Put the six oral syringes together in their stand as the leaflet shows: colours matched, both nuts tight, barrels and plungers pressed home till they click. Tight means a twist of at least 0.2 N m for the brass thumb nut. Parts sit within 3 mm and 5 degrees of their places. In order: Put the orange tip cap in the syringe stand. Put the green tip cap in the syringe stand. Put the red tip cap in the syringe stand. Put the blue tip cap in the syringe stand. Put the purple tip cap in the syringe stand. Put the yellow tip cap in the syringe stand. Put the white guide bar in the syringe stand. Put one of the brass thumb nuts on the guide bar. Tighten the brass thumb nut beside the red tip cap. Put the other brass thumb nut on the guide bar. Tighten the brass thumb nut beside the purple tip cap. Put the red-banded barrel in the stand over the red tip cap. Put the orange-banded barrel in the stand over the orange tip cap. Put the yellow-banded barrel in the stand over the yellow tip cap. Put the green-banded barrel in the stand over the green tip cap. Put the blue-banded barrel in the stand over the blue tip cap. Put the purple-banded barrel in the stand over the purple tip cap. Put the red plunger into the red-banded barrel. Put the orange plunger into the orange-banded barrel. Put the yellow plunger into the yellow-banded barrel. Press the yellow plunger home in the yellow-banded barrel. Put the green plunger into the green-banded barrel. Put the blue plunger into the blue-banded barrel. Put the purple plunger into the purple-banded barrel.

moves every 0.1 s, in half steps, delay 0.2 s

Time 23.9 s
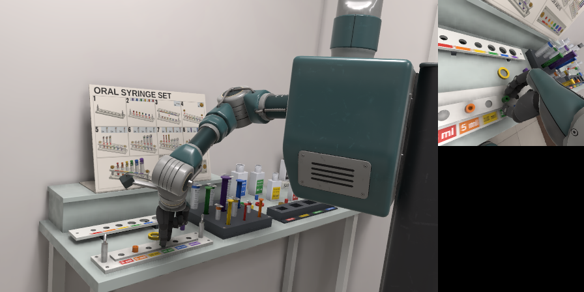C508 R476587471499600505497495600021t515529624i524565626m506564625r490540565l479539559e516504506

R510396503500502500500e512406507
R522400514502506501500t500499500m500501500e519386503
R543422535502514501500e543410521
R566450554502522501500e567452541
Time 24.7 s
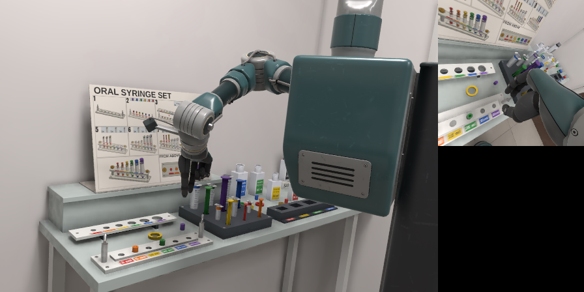C508 R493560487497600506516495599023t515528624i524565626m507565625r490541566l478539559e535479517

R581516569504526502500
R580516571504526502500
R579516573503528504500e606514526
R576516574503528504500e609514518
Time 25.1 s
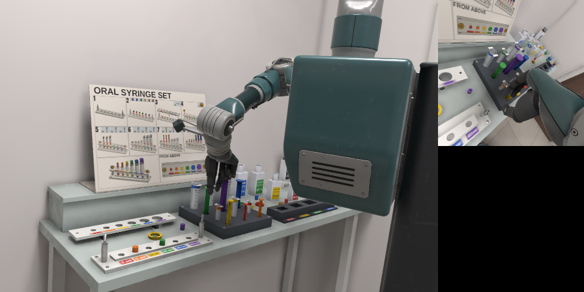C508 R507563500496600508533494594023t515528624i524565626m507565625r490541566l478539559e555483526

R573514574503526504500e611516510
R572514576502526501500e616530504
R570514580501528503500e618542496
R569516581503528504500e613548489
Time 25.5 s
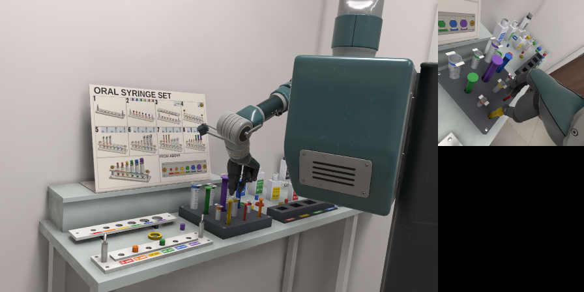C508 R523566517495599509551495586023t515528624i524565626m507565625r490541566l478539559e579487529

R569516583504526502500e603544483
R568516585504526502500e587538479
R565514586504526502500
R562512586504526505500
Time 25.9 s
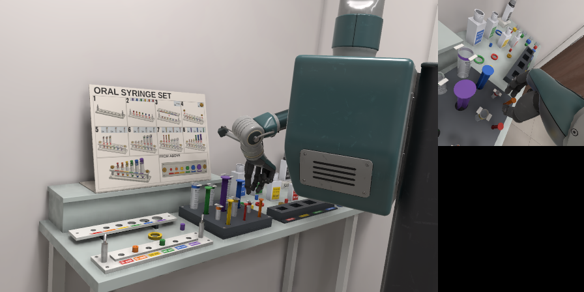C508 R540571538495599511569496572023t515528624i524565626m507565625r490541566l478539559e601496525

R559512587504526505500
R560514590503526504500
R557514591503526504500
R556514590503526504500
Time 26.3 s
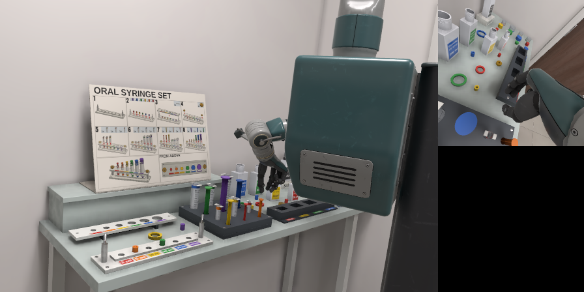C508 R551573554495599513580496560023t515528624i524565626m507565625r490541566l478539559e611499521

R556514590504526502500
R555514592504526502500
R553514591503524504500
R554518589503524504500
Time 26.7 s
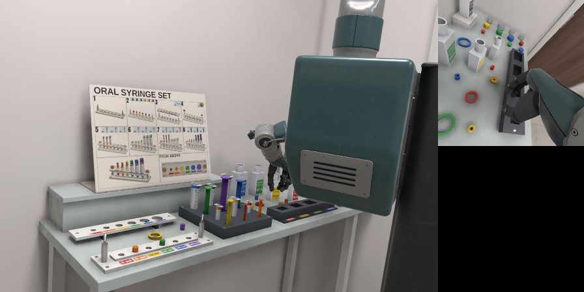C508 R563577574496599515590498543023t515528624i524565626m507565625r490541566l478539559e611499521

R550524584503524504500
R544528574504522502500
R531530551502514501500
R517528527502508501500
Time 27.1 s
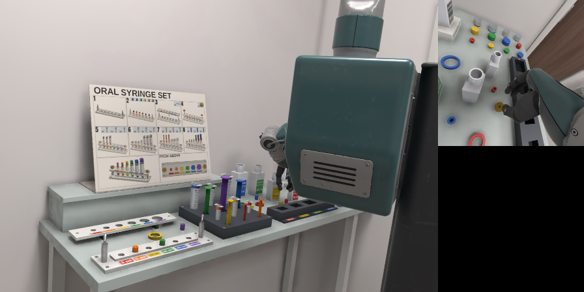C508 R574582594496599516597500526023t515528624i524565626m507565625r490541566l478539559e603499525

R507516508
hold
hold
hold
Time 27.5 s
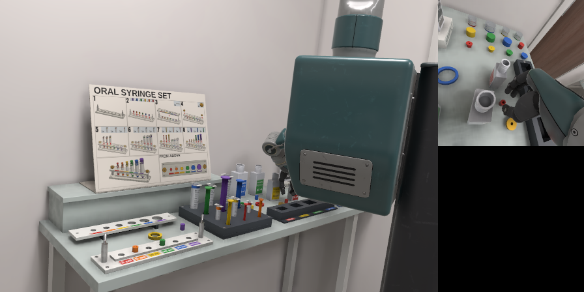C508 R577587600496598517598500521023t515528624i524565626m507565625r490541566l478539559e599501526

hold
hold
hold
R500496496
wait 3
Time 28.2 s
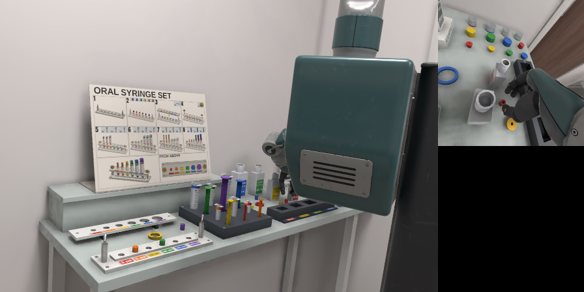C508 R577587600496598517598500521023t515528624i524565626m507565625r490541566l478539559e599501526

R499508497
R501520498
R500526500
R498526499t500502500i499495499m500498500
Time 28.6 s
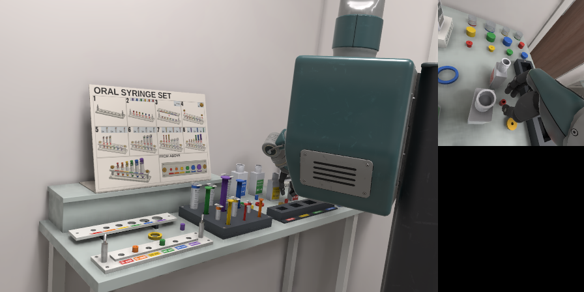C508 R577590600496598517598500521023t515528624i524565626m507565625r490541566l478539559e598501526

R499522497500502500500t500505500i499493499m500496500
R502516496m500496500
R502508496t500504500i500496500m500496500
Rt500504500i500496500m500496500
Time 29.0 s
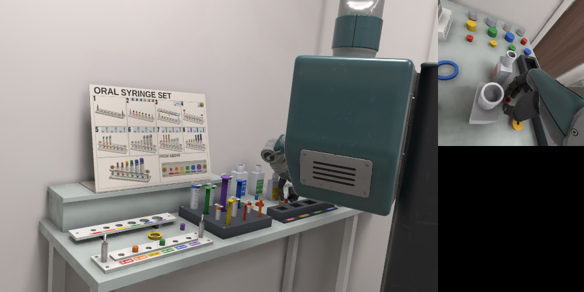C508 R577595600497598517598500520013t515532624i523559625m507561625r490541566l478539559e594503527

Rt500504500i500496500m500495500
Rt500504500i500496500m500495500
Rt500501500i500499500m499500500
R499494497t500506498i499498499m500499499r500500499l500500499
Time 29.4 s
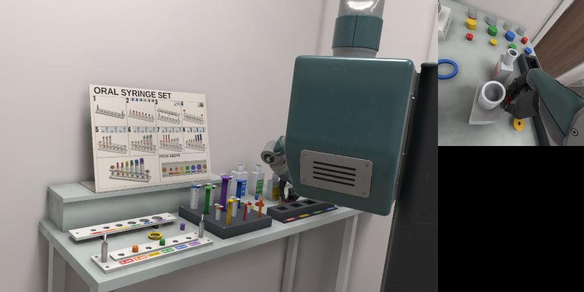C508 R577595600497598517598500520008t515534625i524555626m507558626r490541566l478539559e594503527

R499478497t501510496i499497498m500497497r500500497l501500497
R500456496t501511496i499495498m500495497
R501428494r500500497l501501497
R499406493500498500500i499494498r500500497
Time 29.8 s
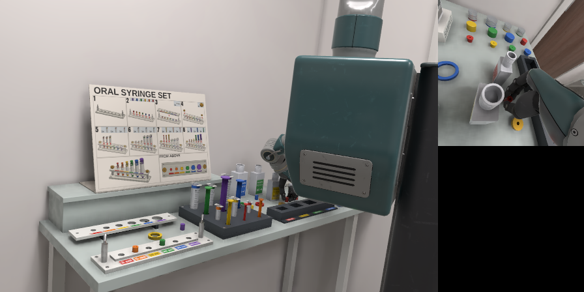C508 R577589600497598517598500520005t515537624i524556625m506558624r490540563l479539557e596502527

R488402475500492500500l500500498
R473412453500486500500r500500497l500500498
R456436430501480498500
R445458413499474497500r500500497l500501498
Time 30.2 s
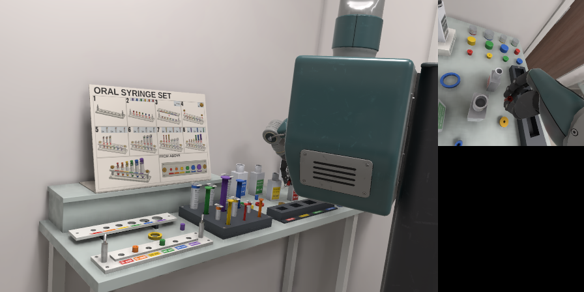C508 R573569594495598517596500527005t515537624i524555625m506558624r491540560l479540554e607498523

R440478406499470497500
R439488403498470499500
R439494403498470499500r499501498l500501498
R439498403498470499500
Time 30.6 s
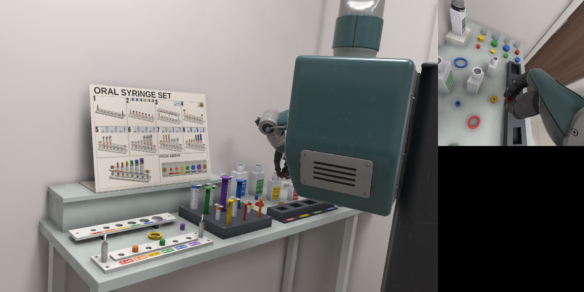C508 R561565575493599516589499547005t515537624i524555625m506558624r491540558l479541552e614499520

R437498402498470499500
R437498402498470499500r500502499
R436498404496470498500
R438498405497470496500
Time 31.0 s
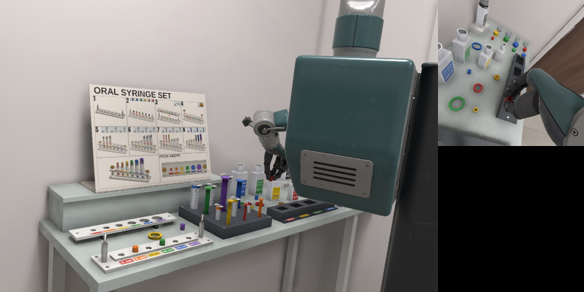C508 R548564555491599514576498565005t515537624i524555625m506558624r490542556l478542551e613499520

R435498405498470499500
R435498407498470499500
R435498407498468499500
R434498409498468499500
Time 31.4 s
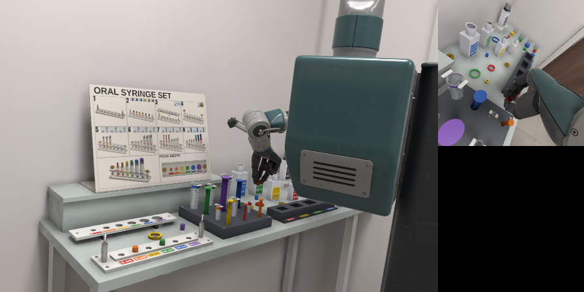C508 R536564537490599511562498578005t515537624i524555625m506558624r490543556l478542551e604499524

R431498410498470499500
R430496411499470497500
R427496412499470497500
R428498415498470499500
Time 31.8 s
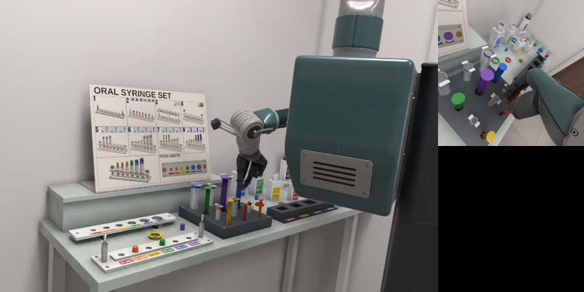C508 R519564516489599508540497592005t515537624i524555625m506558624r490543556l478542551e586499529

R425498416498470499500
R425496416498468499500
R424496418498468499500
R423496419498470499500
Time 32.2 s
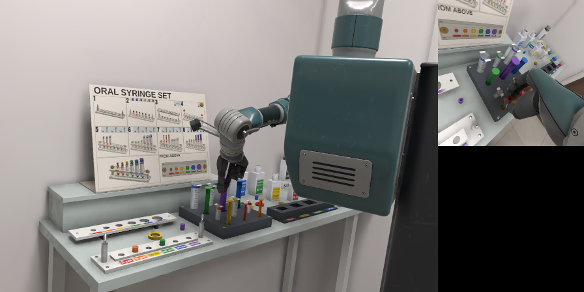C508 R505563501489599505521498598005t515537624i524555625m506558624r490543556l478542551e563500529

R421496420498470499500
R420498422498468499500
R419496424498468499500
R419496424500468500500
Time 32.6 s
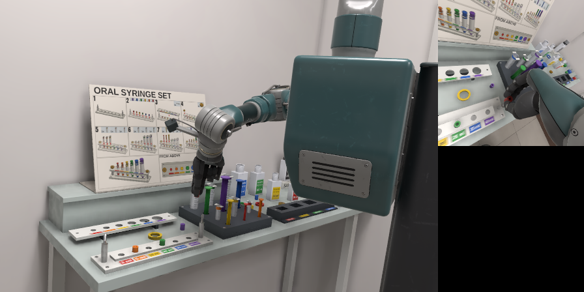C508 R486563482490599501496499600005t515537624i524555625m506558624r490543556l478542551e542501523

R419498424500468500500
R419504424500470500500t502509498i498494498m500495499
R420516425500470500500
R424532426498470499500
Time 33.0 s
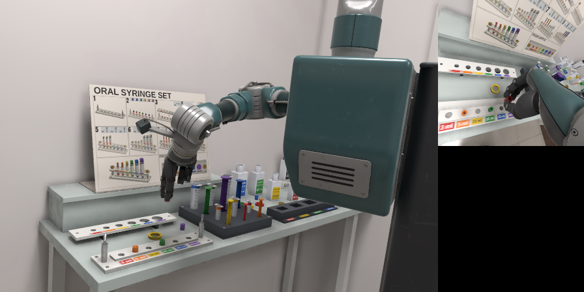C508 R471563468491600499476499597005t515536624i524555625m506557625r490543556l478542551e524501513

R434554437498474499500
R445572450500480500500
R464584466499486502500e451468448
R481582480499492502500
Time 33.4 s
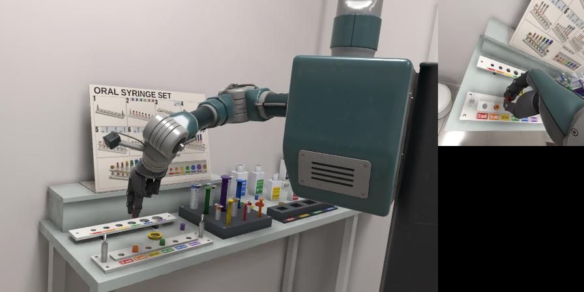C508 R456576454493600496457500590005t515536624i523555625m507557625r490543556l478542551e513506502

R492560493
R502542496
R502518501
hold
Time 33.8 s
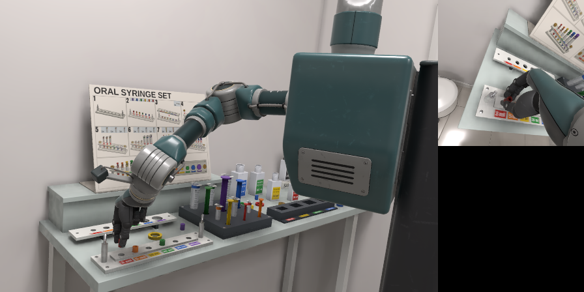C508 R454587452493600496455500589005t515536624i523555625m507557625r490543556l478542551e507504496

hold
hold
R500506496502500501500
R500514496503500499500
R500516496
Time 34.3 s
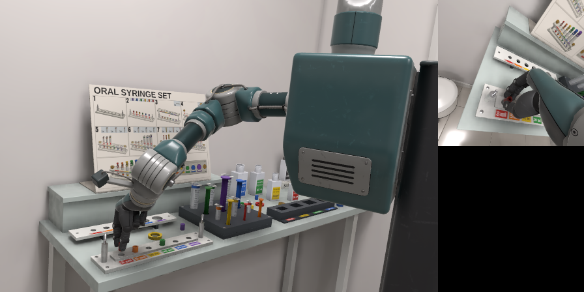C508 R454589452492600496455500589005t515536624i523555625m507557625r490543556l478542551e507505496

R500512496
R502508496
hold
R501500498
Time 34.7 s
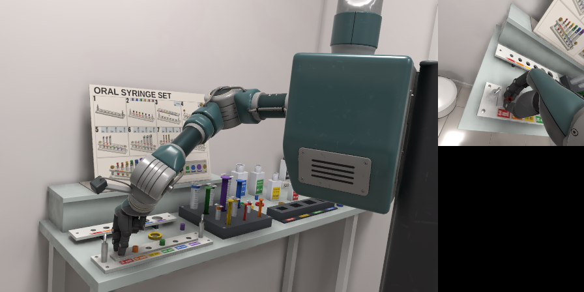C508 R454591452493600497455499589005t515536624i523555625m507557625r490543556l478542551e507507495

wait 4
R501500498
hold
hold
Rt501505499i499497499m500498499
Rt501500500i500499500m500499500
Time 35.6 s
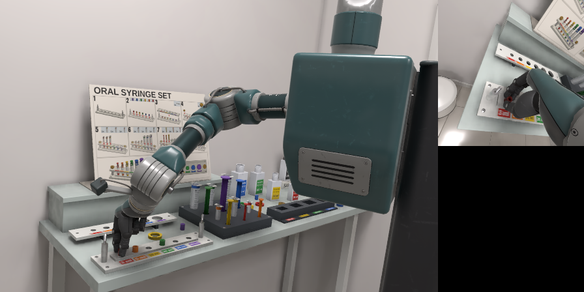C508 R454592452493600497455499589005t515536624i523555625m507557625r490543556l478542551e507507495

Rt500499500i500501500m500501500
Rt500499500i500502500m500502500
Rt500498500i500503500m500503500
Rt500498500i500503500m500503500
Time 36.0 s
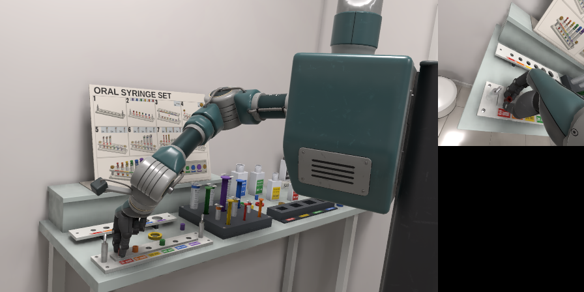C508 R454592452493600497455499589009t515534625i523557626m507558625r490543556l478542551e507507495

Rt500495500i500507500m500506500r500499504l500499503
hold
Rr500498507l501498506
Rl500499504
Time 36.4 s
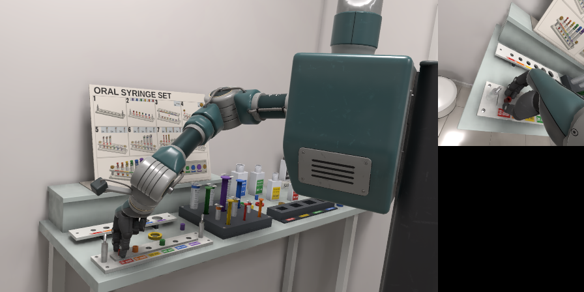C508 R454592452493600497455499589019t515530625i523563625m507564625r490542559l478541553e507507495

Rr500501503l500500502
Rr500500502l500500502
R501488498r500500502l501499502
R501470498r500499502l501499502
R501442498
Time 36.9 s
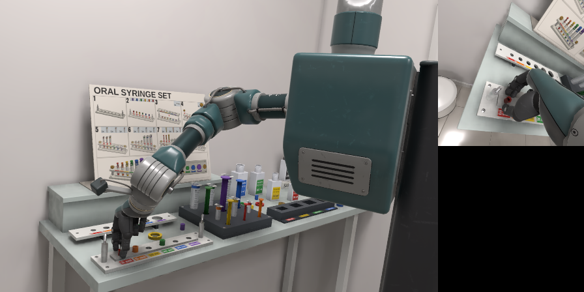C508 R454591452493600497455499589021t515529625i523565626m507565625r490541564l478539558e507506495

R501416498l500500501
R509408516502506501500t500499500i500501500m500501500
R523418545503516504500
R534438571503524506500
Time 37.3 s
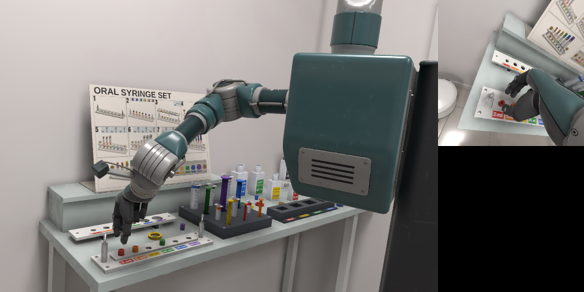C508 R454578453492600497455499590022t515529625i523565626m507565625r490540566l479539559e509497498

R541460588503528506500
R543476596503532506500
R544486599505534507500
R545492597505534507500
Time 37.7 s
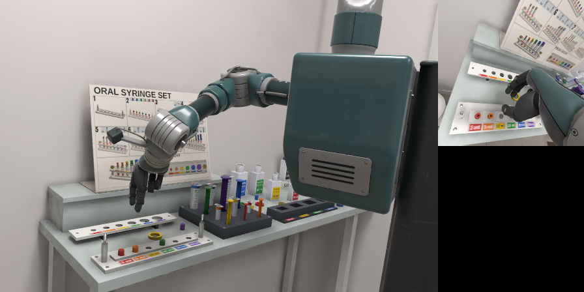C508 R462566472487599502476495597023t515528625i523566626m507566625r490540566l479539560e520491509

R545492597506534506500
R545492597505534507500
R545492597505534507500
R545494597505534507500
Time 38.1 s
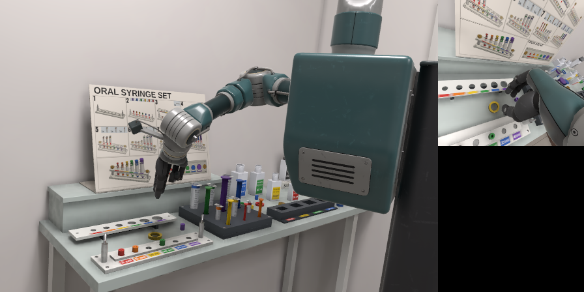C508 R471564494483598509501491600023t515528625i523566626m507566625r490540566l479539560e534490519

R546494596505534507500
R548494595505534507500
R551492594507534508500
R554492593507534508500
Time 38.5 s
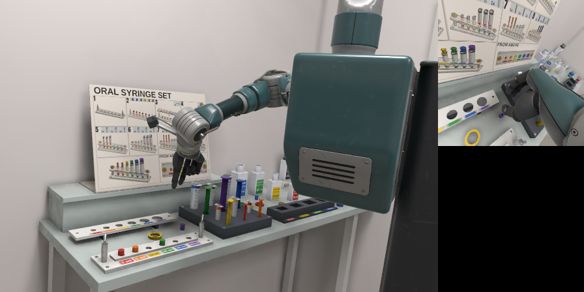C508 R481563515480597516526489596023t515528625i523566626m507566625r490540566l479539560e548490525

R557494592505536507500
R557494592505536507500
R557492591505536507500e553498506
R559492587505536507500
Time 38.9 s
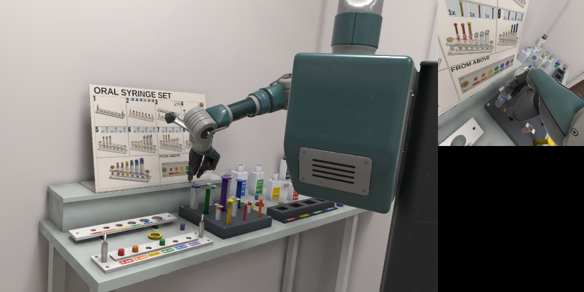C508 R492562536480595525550488586023t515528625i523566626m507566625r490540566l479539560e562492528

R562490586507536508500
R565492586507536508500
R566492584505536507500
R569492583504536509500
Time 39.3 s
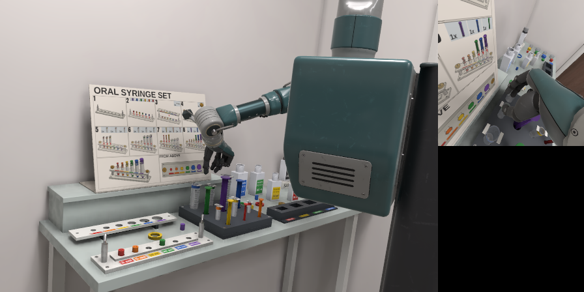C508 R504560553482593533569488571023t515528625i523566626m507566625r490540566l479539560e573492529

R569492581506536510500
R572494581507536508500
R571492578505536507500
R571496578505536507500e517500498
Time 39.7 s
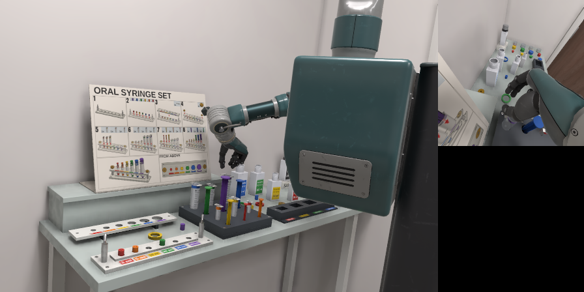C508 R518559572485591540586492551023t515528625i523566626m507566625r490540566l479539560e582494529

R571502578507536508500
R568516576507536508500
R566538570505534507500
R556560560503528506500
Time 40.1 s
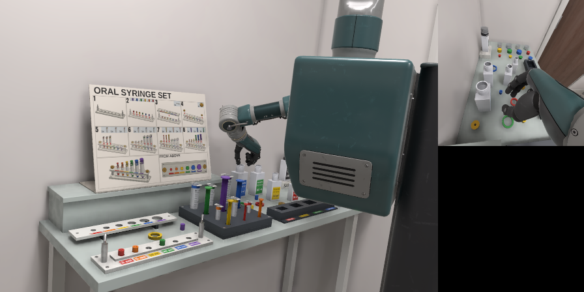C508 R533559590492588546597496526023t515528625i523566626m507566625r490540566l479539560e585495529

R543578546504522505500
R529588530503514504500
R516586516504508502500
R509570505502504501500
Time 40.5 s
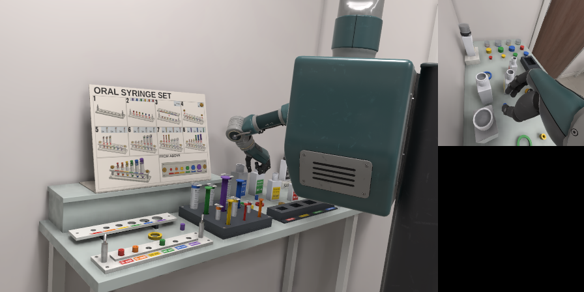C508 R545576603497587549600500506023t515528625i523566626m507566625r490540566l479539560e579501529

R503546499
R500522496
hold
hold
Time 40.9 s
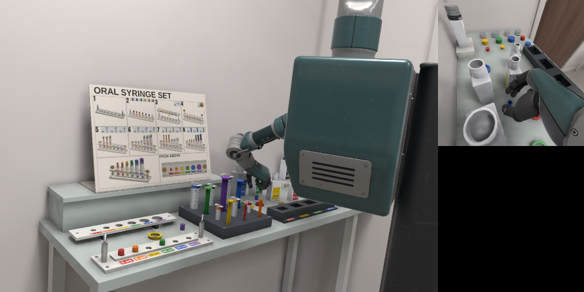C508 R546587604498587550600500504023t515528625i523566626m507566625r490540566l479539560e574506529

hold
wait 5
R506506494
R508518493
R511526492500502500500
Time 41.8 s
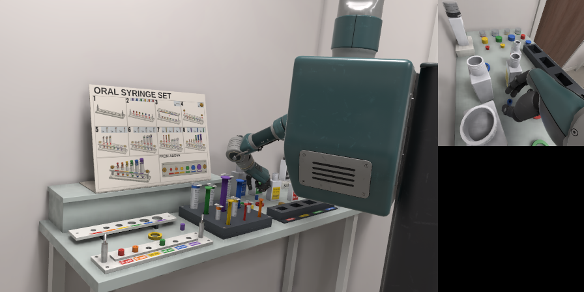C508 R546587604498587550600500504023t515528625i523566626m507566625r490540566l479539560e574506529

R508526493t500504500i500497500m500497500
R506522494t500507500i500495500m500495500
R503518495i500494500m500495500
Rt500506500i500494500m500495500
